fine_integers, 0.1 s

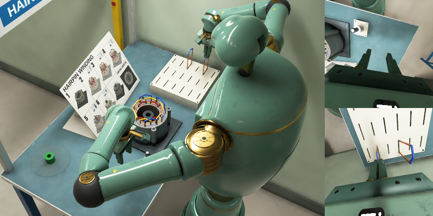R 331 -518 157, 0 0 -100, 100 0 0, 2. L 329 207 221, -1 0 -100, 0 100 0, 44. Base. Camera -148 823 1334, 31 -59 -74, -87 -49 2
33125,-51775,15745,-22144,-22249,6,249,32868,20685,22117,3,-31340,38,4391,0,0,0

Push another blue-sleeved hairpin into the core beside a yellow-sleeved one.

33122,-51708,17546,-22157,-22266,-8,47,32874,20689,22118,6,-31342,41,4391,-4,10,-1
